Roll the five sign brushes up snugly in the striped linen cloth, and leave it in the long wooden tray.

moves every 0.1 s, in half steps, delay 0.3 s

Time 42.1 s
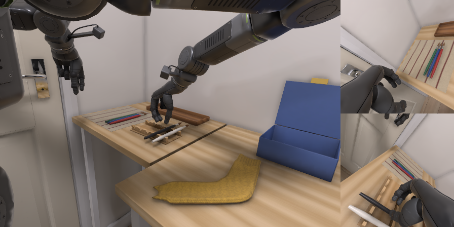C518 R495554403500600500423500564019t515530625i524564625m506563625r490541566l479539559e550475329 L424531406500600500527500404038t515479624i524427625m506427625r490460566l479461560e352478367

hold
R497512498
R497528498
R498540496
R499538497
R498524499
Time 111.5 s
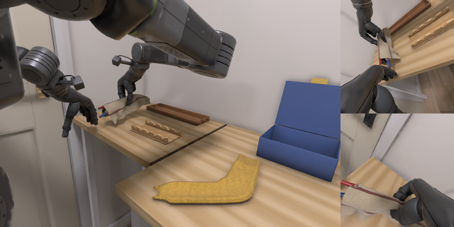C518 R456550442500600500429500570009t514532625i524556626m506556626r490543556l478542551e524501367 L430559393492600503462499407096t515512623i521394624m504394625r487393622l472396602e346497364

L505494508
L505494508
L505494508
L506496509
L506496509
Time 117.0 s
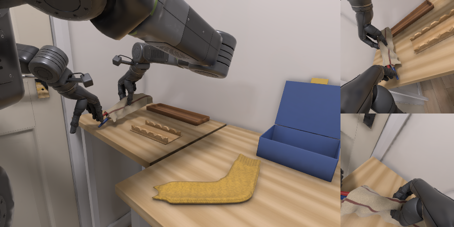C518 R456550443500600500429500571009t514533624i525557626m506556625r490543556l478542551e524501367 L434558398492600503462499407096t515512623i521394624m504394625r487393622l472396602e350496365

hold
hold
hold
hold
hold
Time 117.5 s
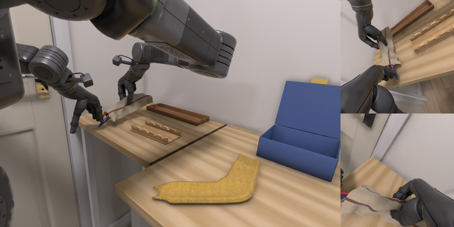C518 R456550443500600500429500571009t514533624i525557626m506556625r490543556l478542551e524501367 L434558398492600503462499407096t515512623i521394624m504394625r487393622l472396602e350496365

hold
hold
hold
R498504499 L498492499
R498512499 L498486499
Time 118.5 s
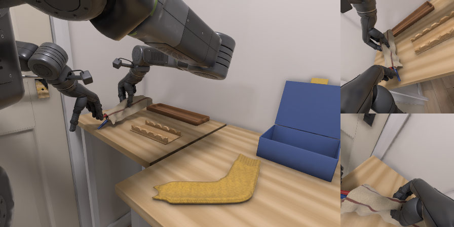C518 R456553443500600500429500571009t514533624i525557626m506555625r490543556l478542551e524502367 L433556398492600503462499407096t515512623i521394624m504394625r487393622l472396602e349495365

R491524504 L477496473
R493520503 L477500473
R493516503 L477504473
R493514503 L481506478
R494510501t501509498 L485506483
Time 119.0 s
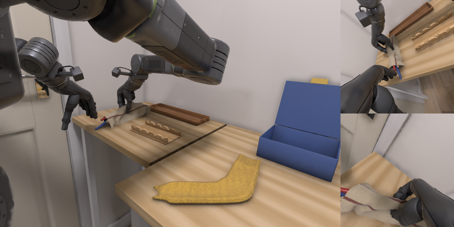C518 R455560444500600500429500570007t514534624i524556626m506556625r490543556l478542551e521505368 L429554393492600503462500407096t515512623i521394624m504394625r487393622l472396602e345495364

R497508501t501504499i499500499m500501499r500499502l500499501
Rt501493500i501510500m501511500r500499504l501498505 L496500495
R499506497t501487500i499514500m500512499r500498508
Rt501485500i499517500m500517500l501499507
R498502499t500487500i499511500m500510500r500499505
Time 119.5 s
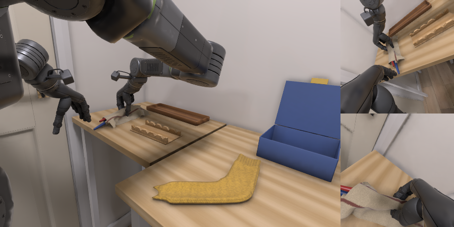C518 R454563445500600500429500571009t514534624i524557626m506557625r490542557l478541552e519506368 L426556390492600503462500407096t515512623i521394624m504394625r487393622l472396602e341496363

Rt500495500l500499502
R498500496t500499500r500500502l500500501
hold
Rt500501500
R498498499t500501500
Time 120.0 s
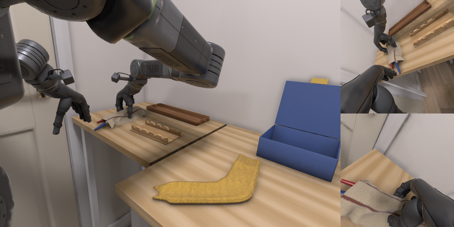C518 R454564445500600500429500570042t515518624i523575626m506574625r490540565l479539559e519507368 L426556389492600503462499407096t515512623i521394624m504394625r487393622l472396602e341496363

hold
R498498499
hold
R499498497
hold
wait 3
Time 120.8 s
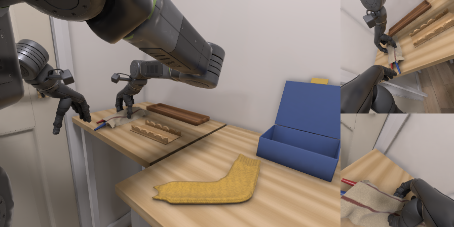C518 R454565445500600500429500570041t515519624i523575626m506574625r490540566l478539560e519507368 L426556390492600503462499407096t515512623i521394624m504394625r487393622l472396602e341496363

hold
hold
hold
hold
hold
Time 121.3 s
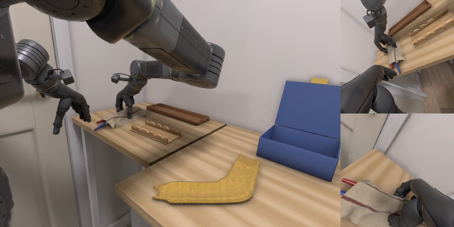C518 R454565445500600500429500570041t515519624i523575626m506574625r490540566l478539560e519507368 L426556390492600503462499407096t515512623i521394624m504394625r487393622l472396602e341496363

hold
hold
hold
hold
hold
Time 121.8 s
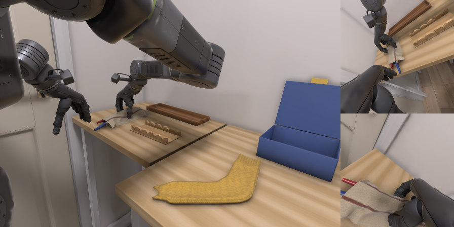C518 R454565445500600500429500570041t515519624i523575626m506574625r490540566l478539560e519507368 L426556390492600503462499407096t515512623i521394624m504394625r487393622l472396602e341496363

hold
hold
hold
hold
hold
hold
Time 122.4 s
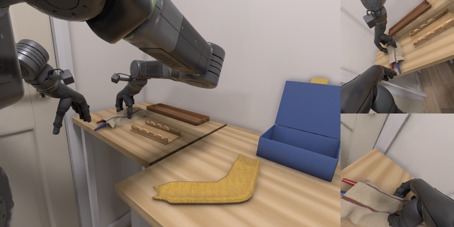C518 R454565445500600500429500570041t515519624i523575626m506574625r490540566l478539560e519507368 L426556390492600503462499407096t515512623i521394624m504394625r487393622l472396602e341496363

hold
hold
hold
hold
hold
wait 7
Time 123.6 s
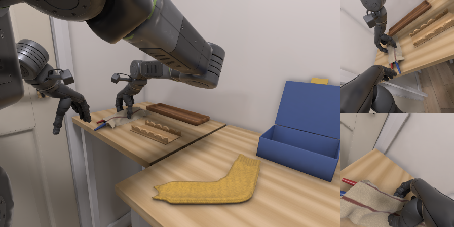C518 R454565445500600500429500570041t515519624i523575626m506574625r490540566l478539560e519507368 L426556390492600503462499407096t515512623i521394624m504394625r487393622l472396602e341496363

hold
hold
hold
hold
hold
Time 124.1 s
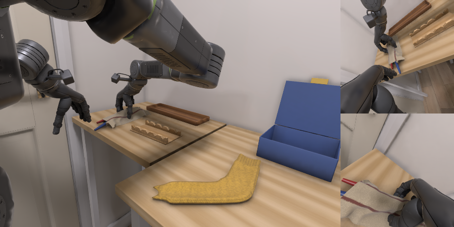C518 R454565445500600500429500570041t515519624i523575626m506574625r490540566l478539560e519507368 L426556390492600503462499407096t515512623i521394624m504394625r487393622l472396602e341496363

hold
hold
hold
hold
hold
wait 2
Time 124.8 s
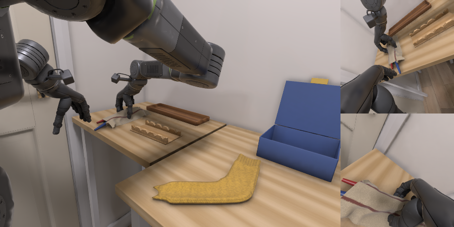C518 R454565445500600500429500570041t515519624i523575626m506574625r490540566l478539560e519507368 L426556390492600503462499407096t515512623i521394624m504394625r487393622l472396602e341496363

hold
hold
hold
hold
hold
hold
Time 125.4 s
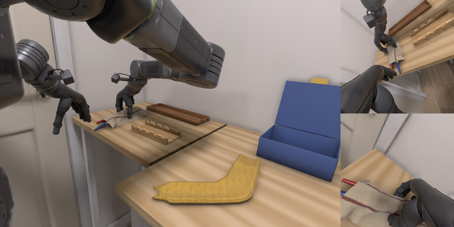C518 R454565445500600500429500570041t515519624i523575626m506574625r490540566l478539560e519507368 L426556390492600503462499407096t515512623i521394624m504394625r487393622l472396602e341496363

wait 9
L498496499t500496501m500501500
R498492499 L497486505501496498500t500495501i500501500r500504500l500502501e502488504
R498484499 L493470515499492497500t500493501i500502501m500503500r500503500l500501501
R498472499 L492446528500486496500t500492501i500507501m500509500r500507500l500505503
R499464497 L489426540500480493500t500491501i500510501m500513501r500511500l500507504
R498458496 L485410550498476492500t500488500i500513500m500513500r500511500l500508504
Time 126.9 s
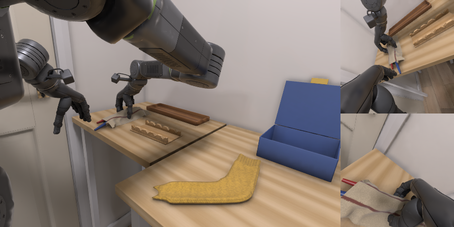C518 R454565445500600500429500570041t515519624i523575626m506574625r490540566l478539560e519507368 L426555390492600503463500407096t515509624i521395624m504395625r487394622l472396603e341495363

R497458493t500502500i500498500m500499500 L483404553498472492500t500488500i500511500m500512500r500511500l500509504e498450506
R493462489500498500500t500504500i500497500m500498500r500500499l500500499 L484400559498470492500t500489500i500511500m500512500r500511500l500510503
R489468479500494500500t500502500r501500500l501500500 L485404561499468494500t500488500i500512500m500512500r500511500l500511502
R486478470500492500500t500501500m500499500r501500500 L482408567499466497500t500494500i500511500m500511500r500511500l500512500
R482484461500490500500t500505499i500496499m500497499r500500498l500500499 L482408569501464498500i500505500m500505500r500505500l500509500
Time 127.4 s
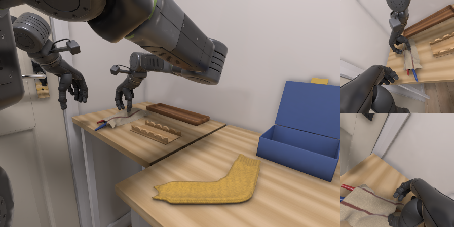C518 R453557445500600500429500571040t515519624i523574626m506574625r490540566l478539560e520504369 L423538400497600501479500402069t515494624i521410625m504411625r488408622l472406607e340487365

R480490457500490500500t500504500i500496500m500496500r499500500l500500501 L482410569503464499500t500498500i500505500m500504500r500505500l500504500
R478492453500488500500t500502500i500498500m500499500l500500499 L483414568502464501500t500497500r500504500l500502500e542446505
R474496448500486500500t500499501i500499500m500500501r500500501l500500501e513494491 L484428556500470500500t500496500e541438502
R469502440500486500500t500503501i500497500m500496501e508492495 L487442544500476500500i500502500m500501500e534440498
R460508432500484500500t500503500m500498500l501500500e508500491 L490462527502486501500t500493499i500505499m500502499e523454498
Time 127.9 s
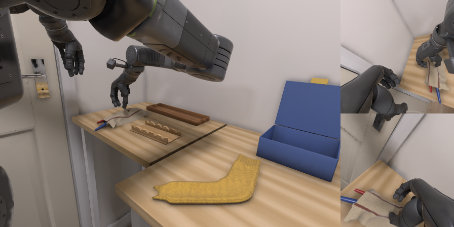C518 R450552438500600500425500566030t515525624i523569625m506570625r490540565l479539559e523503367 L420516417500600500508500400046t515485625i521423626m504424625r488422622l472422609e346475366

R455516425500482500500t500502500i500498500m500498500l501500500 L495482511502492501500t500499500i501500500m499500500e512472496
R456520423500482500500t500502500m500499500 Lt500501500i500499500m500499500
R459516429500484500500t500506499i500498499m500496499r500500499l500500499
R467514444498488499500t500502500i500498500m500498500r500500501l499500500 Li500499500
R475508461500492500500t500502499m500499499r499500500
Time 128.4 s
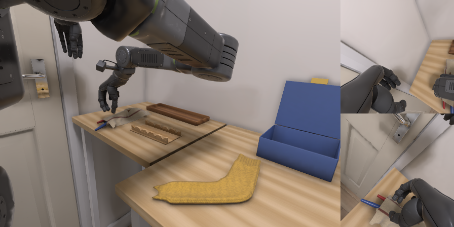C518 R442554423500600500417500556025t515527624i523566625m506568625r490540566l479539559e525503365 L417504427499600500526500403035t515478624i521428625m504427625r488425622l472423609e353463366

R487504480500496500500t500505498i500497499m500498499r500500498l500500499
Rt500499500i501500500m500499500r500499500l501500500
Ri500501500r500500501
hold
hold
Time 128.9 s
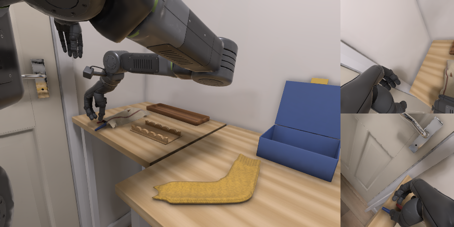C518 R436557412501600500412500548018t516532624i523563625m506565624r490540565l478539559e525505364 L417504427500600500526500403040t515481624i521426625m504425625r488425622l472423609e353463366

R499514497
R500532496
R502544494500502500500
R502540497
R502526497500502500500
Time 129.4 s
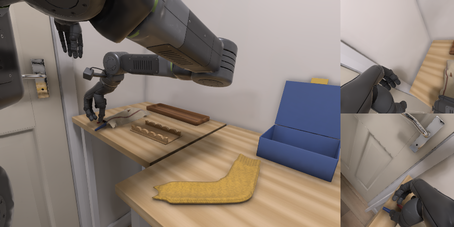C518 R436559412500600500412500548020t515530624i523564625m506564625r490540566l479539559e525505364 L417504427500600500526500403040t515481624i521426625m504425625r488425622l472423609e353463366

hold
hold
R499502497t500502500i500498500m500498500
Rt500504500i500496500m500496500
Rm500496500
Rt500504500i500496500m500495500 L498498499
